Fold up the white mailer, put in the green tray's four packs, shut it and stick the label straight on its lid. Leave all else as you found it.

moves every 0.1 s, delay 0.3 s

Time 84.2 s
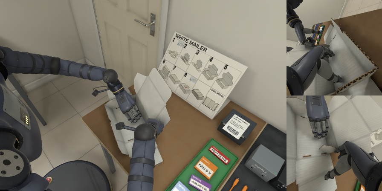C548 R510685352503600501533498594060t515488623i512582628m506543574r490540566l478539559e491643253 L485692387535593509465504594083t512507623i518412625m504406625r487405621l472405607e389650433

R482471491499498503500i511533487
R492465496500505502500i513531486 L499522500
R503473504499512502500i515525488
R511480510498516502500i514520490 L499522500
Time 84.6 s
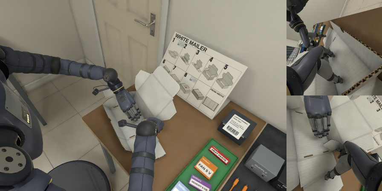C548 R507686354500600498532501595069t515488623i511599625m506544574r490540566l478539559e491642252 L485692389535593509464505593082t513509623i517417625m504406625r487405621l472405607e389650434

R514484510498516502500i512515492
R515490506498514501500i500498501
R513494503498511501500i492484508 L500522499
R509497501499506501500i491482509
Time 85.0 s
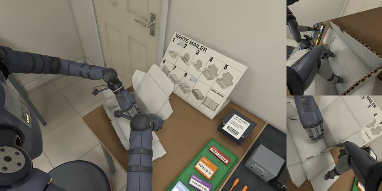C548 R508675355497600496551505586081t515488623i524624615m506544574r490540566l478539559e494641258 L485692389535593509463505593082t512508623i517416626m504406625r487405621l472405607e389650433

Ri493487505
hold
R503503501
hold
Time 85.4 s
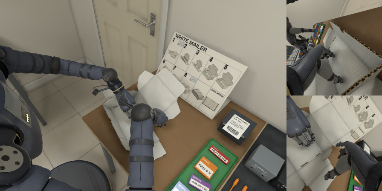C548 R511671355496600495562507578074t515488623i517610622m506544574r490540566l478539559e495641260 L485692389535593509464505593082t512508623i517417626m504406625r487405621l472405607e389650433

L499522499
R503503501
hold
R503503501 L499522500
R503503501
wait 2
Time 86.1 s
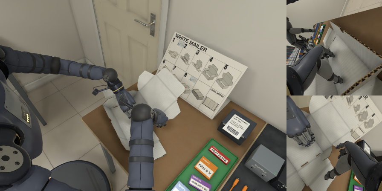C548 R511672355496600495562507578072t515488623i515605623m506544574r490540566l478539559e495641260 L485692389535593509464505593082t512508623i517417626m504406625r487405621l472405607e389650434

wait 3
Ri500501500
Rt500496498i501506498m500502507r500500503
Rt497488494i503514493m498515527r499502517l501498508
Rt500481489i505518489m497553540r497531545l499510534
Rt502481487i505517488m498576527r497574541l494548544
Rt501488489i503511490m500570504r498584518l489583517
Rm501539492r501554497l489572492
